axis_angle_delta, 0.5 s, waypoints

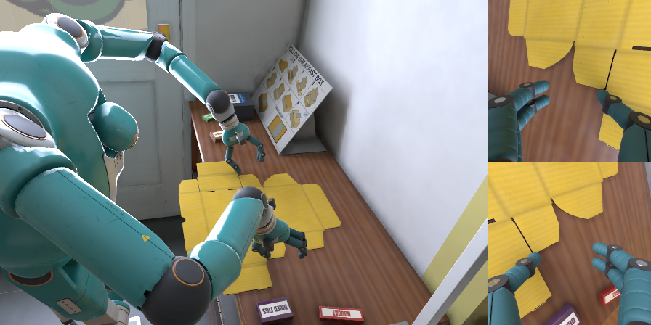R 529 -202 811, 49 8 -87, 83 -35 44, 71, tips 0 -49 146, 12 39 147, -12 40 147. L 531 178 804, 45 -22 -87, -89 -14 -43, 65, tips 0 46 146, 12 -36 147, -12 -36 147. Base. Camera 241 -733 1533, 23 76 -61, 97 -22 8

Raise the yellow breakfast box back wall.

right position: -3.3 4.4 3.7; rotation: -0.32 -0.18 0.93 45.3; gripper: 11.1; thumb: 0.0 -1.6 0.0; index: 0.0 2.3 0.0; middle: 0.0 2.3 0.0
left position: 1.1 0.8 4.2; rotation: -0.67 0.24 0.70 33.8; gripper: 6.1; thumb: 0.0 -0.7 0.0; index: 0.0 -0.2 0.0; middle: 0.0 -0.2 0.0
base: 0.0 0.0 0.0
